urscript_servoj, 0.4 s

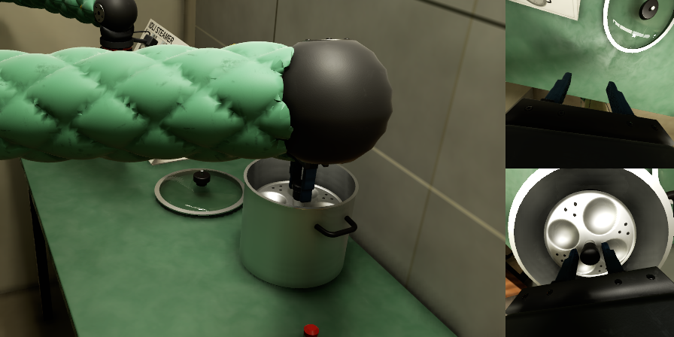R joints 103 41 -115 104 -84 72 70, 776 -177 939, 0 0 -100, 17 98 0, 43. L joints 81 62 -82 134 -94 92 -107, 552 236 981, 0 0 -100, 0 -100 0, 66. Torso joints 666. Base. Camera 190 -975 1485, 46 76 -46, 88 -48 7
servoj([1.8040, 0.7128, -2.0006, 1.8099, -1.4659, 1.2633, 1.2183]) # right
rq_move(154) # right
servoj([1.4067, 1.0756, -1.4366, 2.3472, -1.6382, 1.6128, -1.8737]) # left
rq_move(103) # left
set_torso([0.666])
set_base([0.000, 0.000, 0.0000])

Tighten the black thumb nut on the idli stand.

servoj([1.7811, 0.7207, -1.9689, 1.8106, -1.4823, 1.2809, 0.3417]) # right
set_base([0.000, 0.000, -0.0001])
